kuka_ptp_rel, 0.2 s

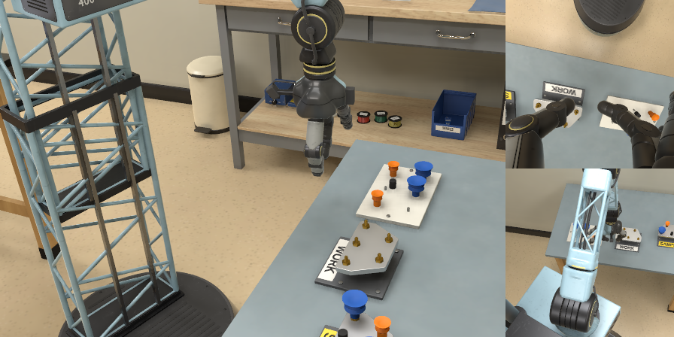R joints -15 52 2 117 -9 11 -93, 584 158 1042, -1 0 -100, -47 88 0, 36, tips 0 -36 175, 30 122 159, 0 23 175, -30 122 159. Torso joints 854. Camera 1327 -689 1709, -64 57 -52, 70 71 -8

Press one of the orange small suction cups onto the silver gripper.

PTP_REL {A1 -4.23, A2 1.74, A3 0.01, A4 -2.30, A5 -0.76, A6 0.28, A7 1.24}
GRIP(39.5)
SET_thumb({thumb_x 0.0, thumb_y -1.5, thumb_z 0.9})
SET_index({index_x 0.0, index_y 1.5, index_z -2.0})
SET_middle({middle_x 0.0, middle_y 6.9, middle_z 2.4})
SET_ring({ring_x 0.0, ring_y 1.5, ring_z -2.0})
